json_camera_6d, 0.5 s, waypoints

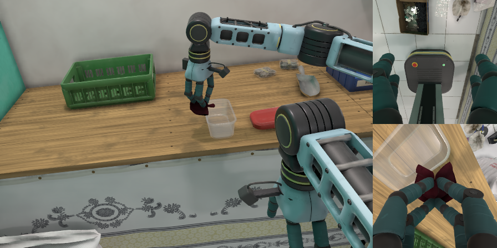R 39 -73 991, 2 80 60, -53 52 -67, 0, tips 19 -7 131, 19 9 132, -19 4 132, -19 -5 131. L 177 190 542, 9 85 52, -7 -52 85, 112, tips 19 66 131, 19 -66 131, -19 -66 131, -19 66 131. Camera 581, -9 -85 -52
{"right": {"position": [0.039, -0.073, 0.991], "rotation": [0.848, 0.302, -0.435, -0.529, 0.520, -0.671], "gripper": 0.000, "thumb": [0.019, -0.007, 0.131], "index": [0.019, 0.009, 0.132], "middle": [-0.019, 0.004, 0.132], "ring": [-0.019, -0.005, 0.131]}, "left": {"position": [0.177, 0.190, 0.542], "rotation": [-0.993, 0.115, -0.013, -0.071, -0.517, 0.853], "gripper": 0.112, "thumb": [0.019, 0.066, 0.131], "index": [0.019, -0.066, 0.131], "middle": [-0.019, -0.066, 0.131], "ring": [-0.019, 0.066, 0.131]}}

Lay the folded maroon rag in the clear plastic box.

{"right": {"position": [0.091, -0.091, 1.013], "rotation": [0.997, -0.041, 0.059, 0.071, 0.518, -0.852], "gripper": 0.000, "thumb": [0.018, 0.021, 0.112], "index": [0.019, -0.032, 0.099], "middle": [-0.019, -0.036, 0.097], "ring": [-0.019, 0.033, 0.101]}, "left": {"position": [0.177, 0.190, 0.542], "rotation": [-0.993, 0.113, -0.015, -0.072, -0.517, 0.853], "gripper": 0.112, "thumb": [0.019, 0.066, 0.131], "index": [0.019, -0.066, 0.131], "middle": [-0.019, -0.066, 0.131], "ring": [-0.019, 0.066, 0.131]}}
